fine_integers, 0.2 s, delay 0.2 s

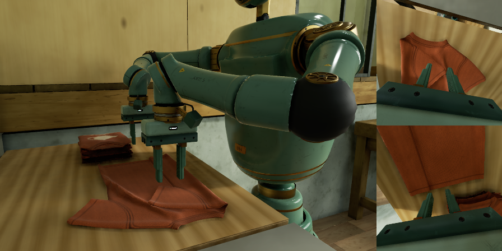R 431 -201 883, 1 0 -100, 100 0 1, 31. L 448 166 894, 2 1 -100, 100 -1 2, 37. Base. Camera 623 689 1111, -38 -90 -19, -92 39 -1
43082,-20145,88332,22190,22127,22,3074,44780,16615,89405,22224,22103,298,3717,0,0,0

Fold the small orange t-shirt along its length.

48572,-19927,88186,22238,22185,-53,3074,52528,14651,89160,22170,22056,334,4017,1,0,0
